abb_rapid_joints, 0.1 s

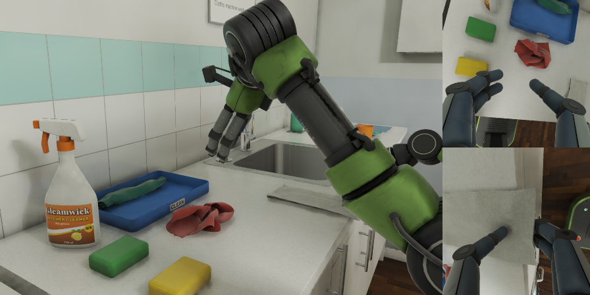R joints 16 -23 123 23 -42 154, 454 -284 8, 37 1 -93, -93 -2 -37, 22, tips 0 -21 145, 12 18 147, -12 18 147. L joints -1 20 119 45 -97 115, 610 116 232, 45 -12 -88, 13 -97 20, 40, tips 0 29 146, 12 -28 146, -12 -28 147. Torso joints 694. Base. Camera 277 647 381, 53 -82 -24, -84 -54 1
T_ROB_R: MoveAbsJ [16.4,-22.6,122.9,23.0,-42.1,154.0], vmax, fine, tool0;
T_ROB_R: g_MoveTo 21.9;
T_ROB_R: Set_thumb [0.0,-20.7,145.2];
T_ROB_R: Set_index [11.5,18.1,146.8];
T_ROB_R: Set_middle [-11.5,18.4,146.7];
T_ROB_L: MoveAbsJ [-1.2,19.6,118.7,45.4,-96.5,114.7], vmax, fine, tool0;
T_ROB_L: g_MoveTo 39.8;
T_ROB_L: Set_thumb [0.0,29.0,145.6];
T_ROB_L: Set_index [11.5,-28.0,146.4];
T_ROB_L: Set_middle [-11.5,-27.9,146.7];
Set_torso [694.3];
Set_base [0.0,0.0,0.0];

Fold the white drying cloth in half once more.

T_ROB_R: MoveAbsJ [15.6,-20.9,123.4,19.1,-47.2,157.6], vmax, fine, tool0;
T_ROB_R: g_MoveTo 23.1;
T_ROB_R: Set_thumb [0.0,-20.6,144.9];
T_ROB_R: Set_index [11.5,19.1,146.9];
T_ROB_R: Set_middle [-11.5,19.9,146.7];
T_ROB_L: MoveAbsJ [-1.3,19.7,118.6,45.3,-96.5,114.7], vmax, fine, tool0;
T_ROB_L: g_MoveTo 40.0;
T_ROB_L: Set_thumb [0.0,28.6,145.6];
T_ROB_L: Set_index [11.5,-28.3,146.4];
Set_base [0.0,0.1,0.0];
